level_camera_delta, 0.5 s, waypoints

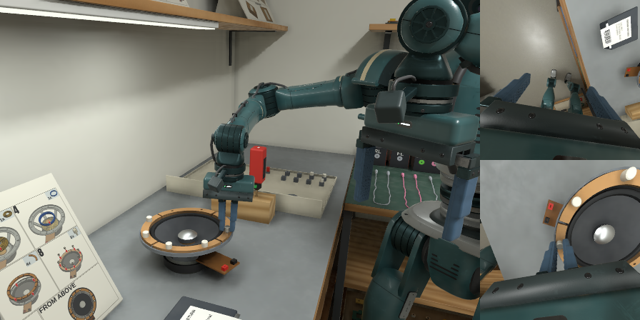R -22 408 782, -3 100 0, -99 -3 10, 13. L 201 188 413, 0 100 0, -55 0 83, 110. Base. Camera 524, 1 30 95, 100 -2 0

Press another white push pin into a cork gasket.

R502511500500500499487 L500500500 B500500500
